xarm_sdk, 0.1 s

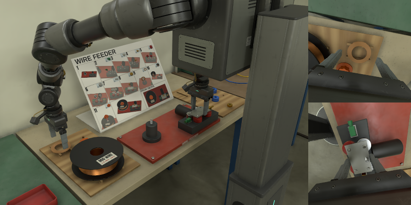R 297 -192 87, 0 0 -100, 100 2 0, 57. L 573 373 57, 0 0 -100, 100 -3 0, 102. Base. Camera -414 755 731, 65 -61 -46, -69 -73 -1
right.set_servo_cartesian([296.6, -192.1, 87.4, -179.8, -0.1, 90.9])
right.set_gripper_position(444)
left.set_servo_cartesian([573.1, 373.2, 57.5, -180.0, 0.0, 88.0])
left.set_gripper_position(788)
base.move(0.0, 0.0, 0.0)

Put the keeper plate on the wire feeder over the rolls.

right.set_servo_cartesian([296.8, -192.0, 85.3, -179.8, -0.1, 90.9])
right.set_gripper_position(560)
left.set_servo_cartesian([573.4, 372.9, 57.5, -180.0, 0.0, 88.0])
